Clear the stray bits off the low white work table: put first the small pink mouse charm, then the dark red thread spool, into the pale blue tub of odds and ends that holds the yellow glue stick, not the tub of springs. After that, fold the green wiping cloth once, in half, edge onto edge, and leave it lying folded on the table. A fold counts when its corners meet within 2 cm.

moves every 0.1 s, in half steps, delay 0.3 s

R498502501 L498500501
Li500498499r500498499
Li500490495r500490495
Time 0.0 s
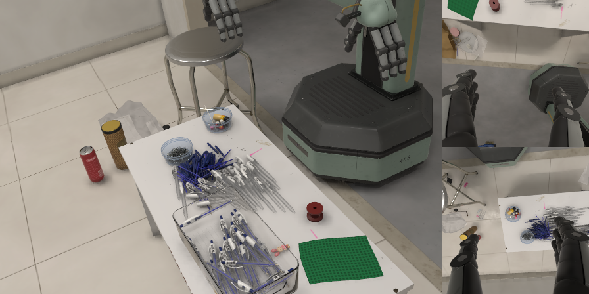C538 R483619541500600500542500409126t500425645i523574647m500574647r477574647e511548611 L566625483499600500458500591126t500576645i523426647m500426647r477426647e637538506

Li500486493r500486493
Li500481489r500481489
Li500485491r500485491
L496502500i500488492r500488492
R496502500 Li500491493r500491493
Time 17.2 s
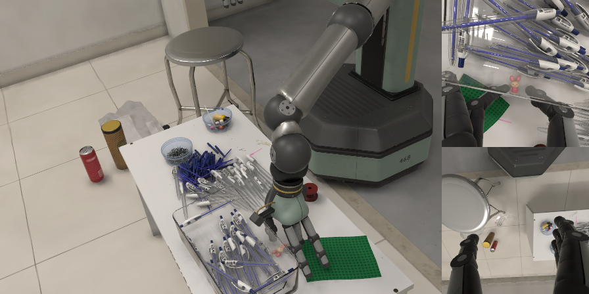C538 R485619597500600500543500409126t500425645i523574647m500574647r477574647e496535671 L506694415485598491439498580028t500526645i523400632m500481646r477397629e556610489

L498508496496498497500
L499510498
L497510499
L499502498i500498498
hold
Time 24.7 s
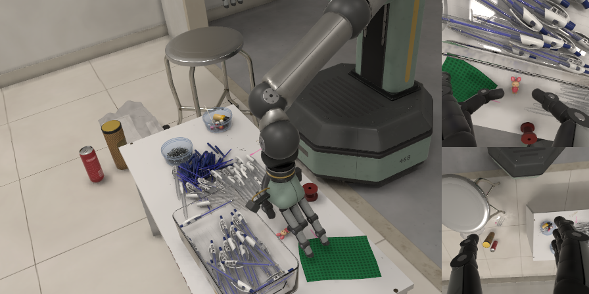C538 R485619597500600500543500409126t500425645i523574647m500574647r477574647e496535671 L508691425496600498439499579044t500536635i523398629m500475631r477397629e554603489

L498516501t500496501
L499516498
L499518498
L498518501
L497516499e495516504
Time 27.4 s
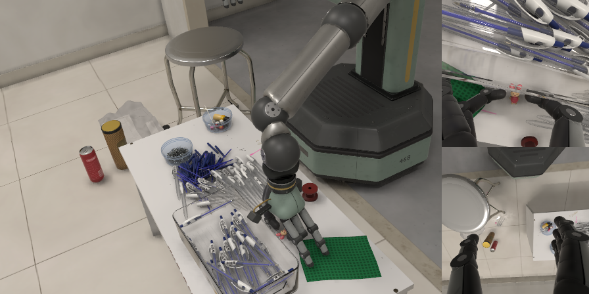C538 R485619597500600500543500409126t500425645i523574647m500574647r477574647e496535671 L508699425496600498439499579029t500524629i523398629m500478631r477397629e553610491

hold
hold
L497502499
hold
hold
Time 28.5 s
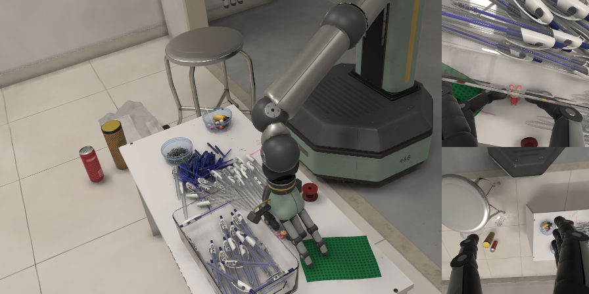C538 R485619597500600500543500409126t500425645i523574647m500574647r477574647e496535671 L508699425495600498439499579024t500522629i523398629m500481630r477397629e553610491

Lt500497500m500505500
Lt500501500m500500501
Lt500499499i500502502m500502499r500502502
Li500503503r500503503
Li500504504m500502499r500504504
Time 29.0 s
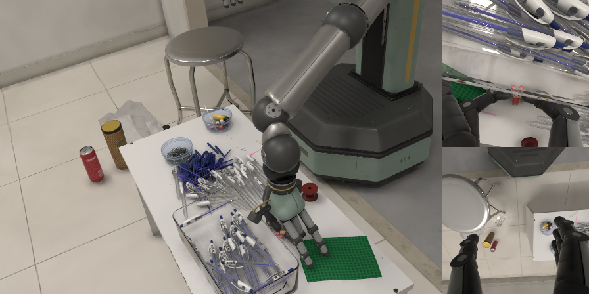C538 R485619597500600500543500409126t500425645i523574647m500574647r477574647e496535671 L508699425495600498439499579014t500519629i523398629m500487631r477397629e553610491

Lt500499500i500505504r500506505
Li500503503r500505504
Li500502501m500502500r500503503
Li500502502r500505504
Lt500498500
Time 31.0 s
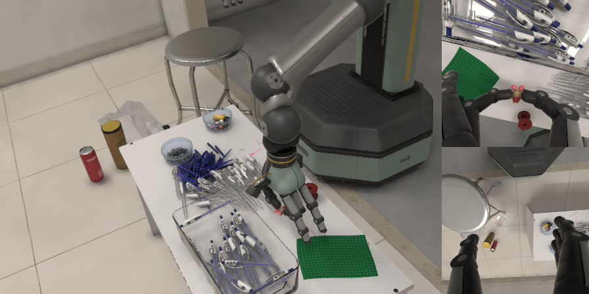C538 R485619597500600500543500409126t500425645i523574647m500574647r477574647e496535671 L509682429495600498440499580012t500518629i523405635m500488631r477405635e561595485

L468498600501526497500
L468502600501526497500
L467504602501526497500
L466502600502526499500
L467502602502526499500
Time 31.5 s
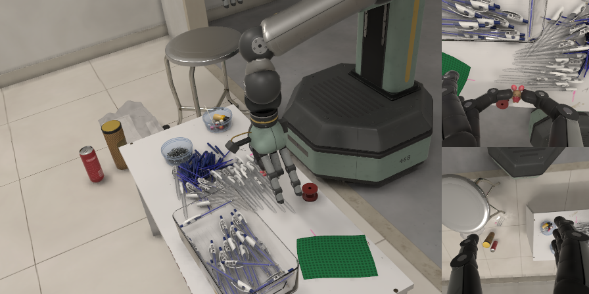C538 R485619597500600500542500409126t500425645i523574647m500574647r477574647e496535671 L503675451496600498457500590012t500518629i523405635m500488631r477405635e569582482

L466502600501526497500
L467502598501524497500
L468502600502526499500
L468502600502526499500
L466504600501526497500
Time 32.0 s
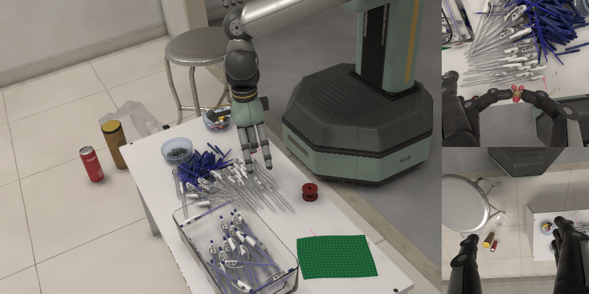C538 R485619597500600500543500409126t500425645i523574647m500574647r477574647e496535671 L494675478497600499481501598012t500518629i523405635m500488631r477405635e565580485

L466504600501526497500
L466504600501526497500
L467506598499526498500
L467510598500524500500
L468518595502522499500
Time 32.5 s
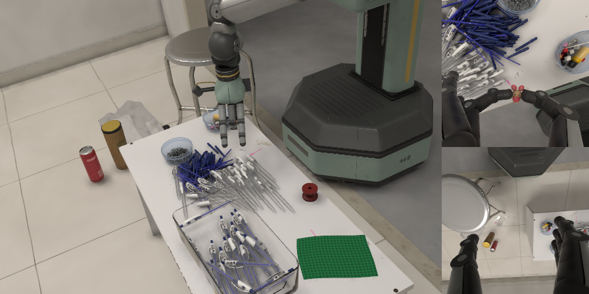C538 R485619597500600500543500409126t500425645i523574647m500574647r477574647e496535671 L484675508499600500507500600012t500518629i523405635m500488631r477405635e554579493

L466526592502520499500
L469528579500512500500
L475526568
L480524552
L484520536500500500500
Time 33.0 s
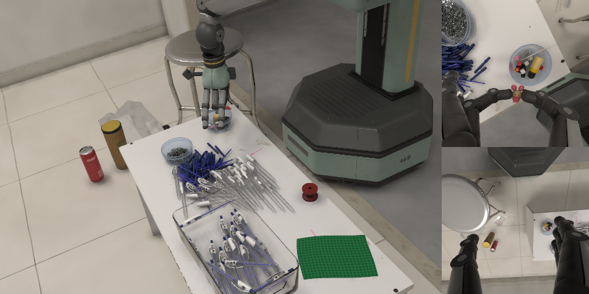C538 R485619597500600500543500409126t500425645i523574647m500574647r477574647e496535671 L475679533500600500528500596012t500518629i523405635m500488631r477405635e540580506

L491512518
hold
hold
L499510507
L500520513
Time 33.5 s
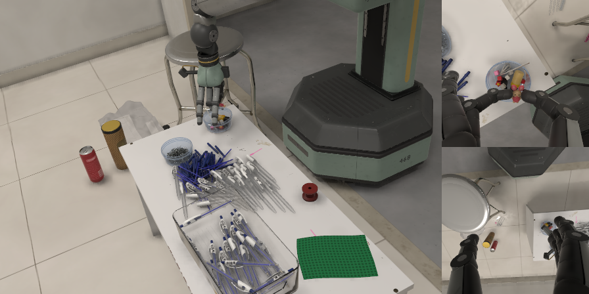C538 R485619597500600500543500409126t500425645i523574647m500574647r477574647e496535671 L471683544500600500528500596012t500518629i523405635m500488631r477405635e533584514

L500526513
L498528510
L498524505
L498518501
L500510500
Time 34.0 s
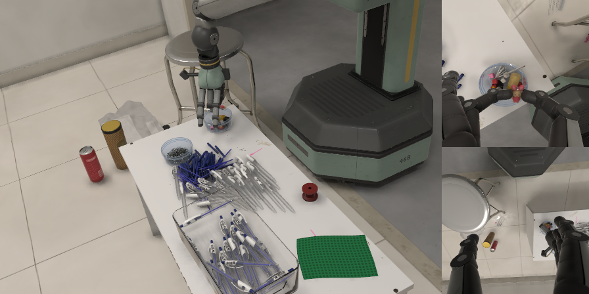C538 R485619597500600500543500409126t500425645i523574647m500574647r477574647e496535671 L472686546500600500528500596012t500518629i523405635m500488631r477405635e532586515

hold
L500506500
hold
hold
hold
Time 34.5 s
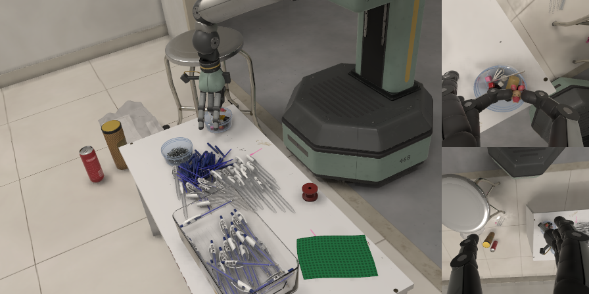C538 R485619597500600500543500409126t500425645i523574647m500574647r477574647e496535671 L471690547500600500528500596012t500518629i523405635m500488631r477405635e531588516

hold
hold
hold
hold
hold
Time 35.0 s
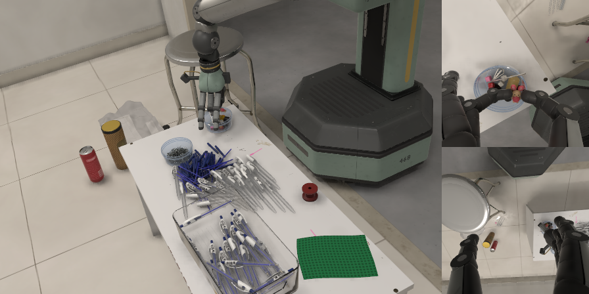C538 R485619597500600500543500409126t500425645i523574647m500574647r477574647e496535671 L471690547500600500528500596012t500518629i523405635m500488631r477405635e531588516

hold
L499504498t500499500m500502499
L500502496t500499500m500501500
L500500496t500501500m500499500
L498500496
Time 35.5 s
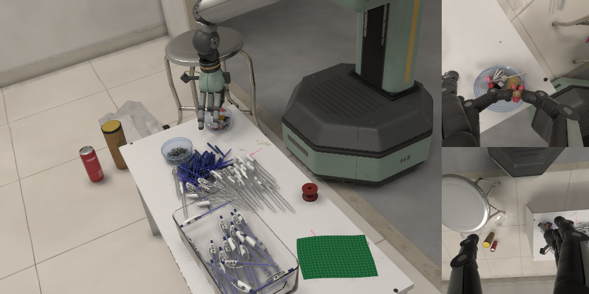C538 R485619597500600500543500409126t500425645i523574647m500574647r477574647e496535671 L471690546500600500528500596012t500518629i523405635m500488631r477405635e531588516

L499494498t500502500m500498500
L501486497t500503500i500498499m500495500r500498498
L501474493t500505500i500495497m500493500r500495496
L503462488t500503500i500494496r500494495
L506458484t500501500i500496496r500495496
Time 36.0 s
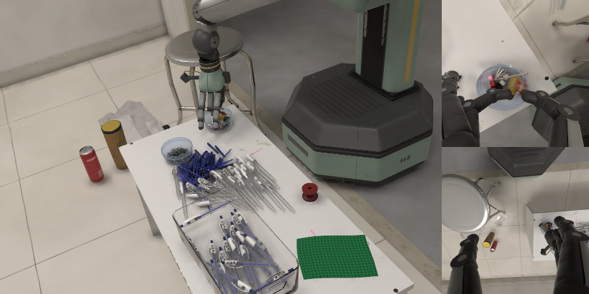C538 R485619597500600500543500409126t500425645i523574647m500574647r477574647e496535671 L472688546500600500528500596015t500519629i523405635m500487631r477405635e532588515

L508464480r500497497
L507476481i500498498r500498498
L503486488
L500494496
hold
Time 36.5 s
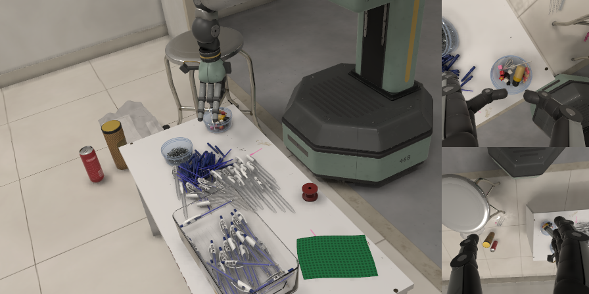C538 R485619597500600500543500409126t500425645i523574647m500574647r477574647e496535671 L473679542500600500528500596024t500522629i523401633m500480631r477399630e535582512

Li500496496
hold
hold
Li500498498
hold
L498504501
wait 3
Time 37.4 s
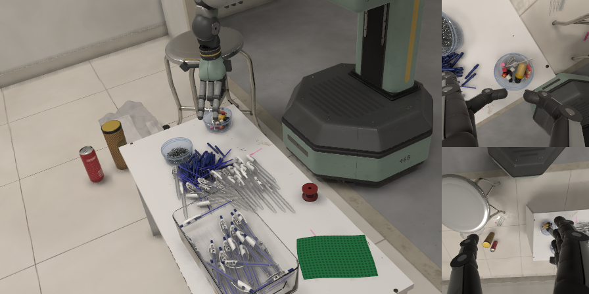C538 R485619597500600500543500409126t500425645i523574647m500574647r477574647e496535671 L474677541500600500528500596024t500522629i523400632m500480631r477398629e536580511

Lt500502503i500499499m500498502r500501502
Lt500513511i500505503m500487510r500507506
Lt500530518i500515510m500467517r500518513
Lt500543514i500516510m500459513r500524515
Lt500541505i500516508m500465505r500521511
Li500509503
Lt500514497m500487498
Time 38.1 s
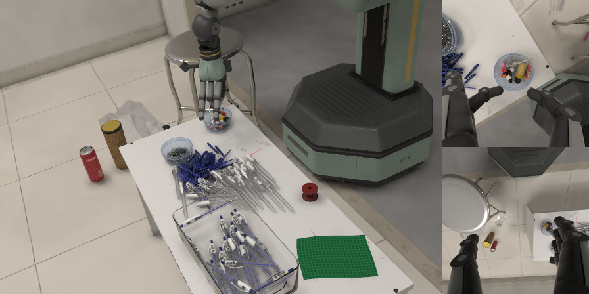C538 R485619597500600500543500409126t500425645i523574647m500574647r477574647e496535671 L474677541500600500528500596051t500534640i523409639m500466643r477405635e536580511

hold
Lm500496499
L506502488500496500500t500497500i500502500m500504500r500505501
L516500473500490500500t500493500i500507500m500508500r500508501
L527500454500484500500t500490500i500510500m500510500r500510500
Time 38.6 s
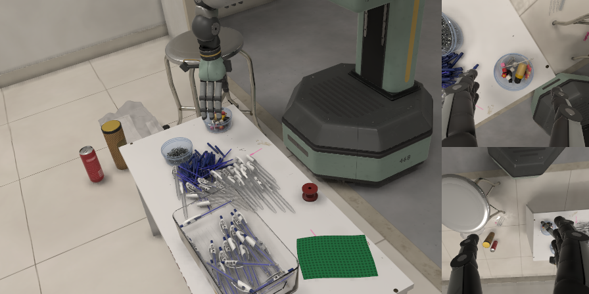C538 R485619597500600500543500409126t500425645i523574647m500574647r477574647e496535671 L474677541500600500528500596126t500574645i523427647m500427647r477426646e536580511

L537498438499478498500t500490499i500510499m500510499r500510499
L543498428499472498500t500491499i500510499m500510499r500510499
L548496419500468500500t500493500i500510500m500511500r500510500
L550496414500468500500t500494500i500510500m500511500r500511500
L553496411500468500500t500494500i500511500m500511500r500511500e567494446
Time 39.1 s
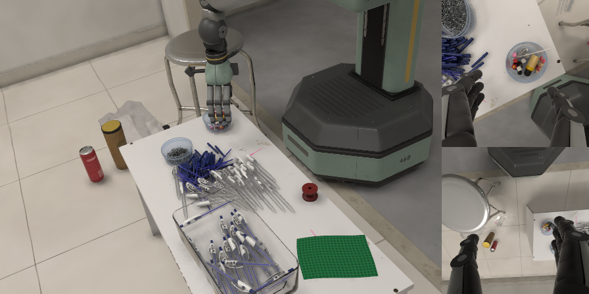C538 R485619597500600500543500409126t500425645i523574647m500574647r477574647e496535671 L479677532500600500517500598110t500565645i523437647m500438647r477438647e542580504

L553498415500468500500t500493500i500511500m500511500r500511500e566494453
L553498415499468498500t500492500i500511500m500511500r500511500
L550496414499468498500t500491500i500511500m500505500r500510500
L552496413499468498500t500490500i500505500m500505500r500505500
L552496413500466500500t500490500i500504500m500504500r500504500
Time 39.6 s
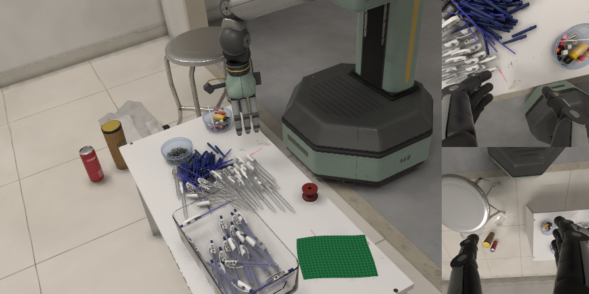C538 R485619597500600500543500409126t500425645i523574647m500574647r477574647e496535671 L494675508499600500487500599083t500556645i523453647m500455646r477454646e560579488

L550496414500466500500t500490500
L552498413499468498500t500499500i500503500
L551500411499468498500t500488498i500508499m500508499r500508499
L548508415500470500500t500498500i500501500m500501500r500501500
L547520418500472500500t500497500i500501500m500501500r500501500
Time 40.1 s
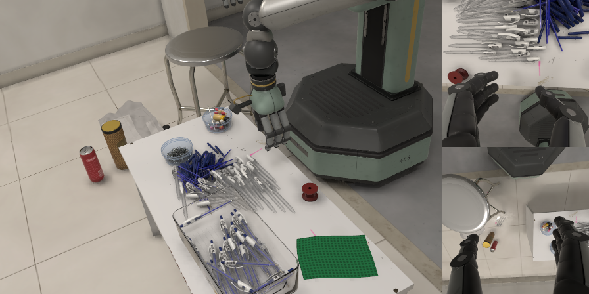C538 R485619597500600500543500409126t500425645i523574647m500574647r477574647e496535671 L508674485500600500458500591062t500543645i523463647m500463647r477463646e577581479

L542530427499480498500i500497500m500497500r500497500e533512491
L532536438m500498500r500498500e522510494
L523534451
L519532465
L511524477
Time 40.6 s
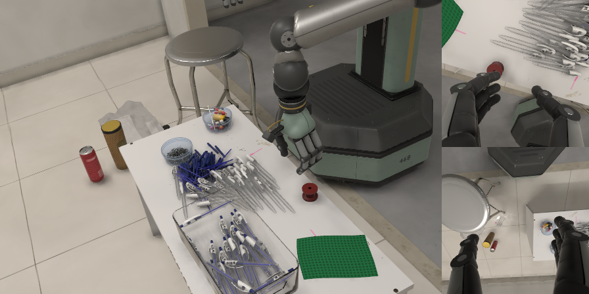C538 R485619597500600500543500409126t500425645i523574647m500574647r477574647e496535671 L522677462500600501436499576055t500538645i523466647m500466646r477466646e589585475

L507516486498500501500
L503510492
hold
hold
hold
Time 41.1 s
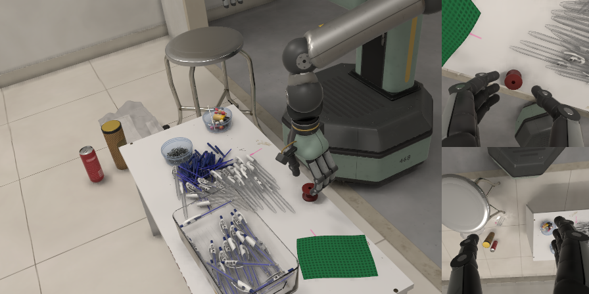C538 R485619597500600500543500409126t500425645i523574647m500574647r477574647e496535671 L526684453500600500435500576056t500538645i523464646m500465646r477465646e591588475

hold
L498500501
L498498501
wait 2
L498502501
hold
